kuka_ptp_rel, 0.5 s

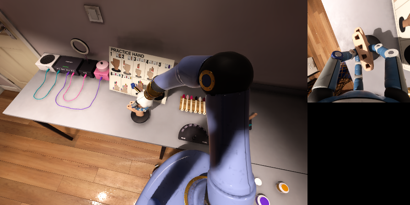R joints -43 40 15 108 38 26 52, 260 470 144, -23 41 -88, 80 -44 -41, 14, tips 0 -6 144, 26 20 146, -6 2 146. Torso joints 595. Base. Head 33 59. Camera -3 189 823, 43 28 -86, 54 -84 0

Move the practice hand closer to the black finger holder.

PTP_REL {A1 10.68, A2 -2.51, A3 3.76, A4 7.98, A5 2.37, A6 -1.51, A7 -10.11}
GRIP(16.8)
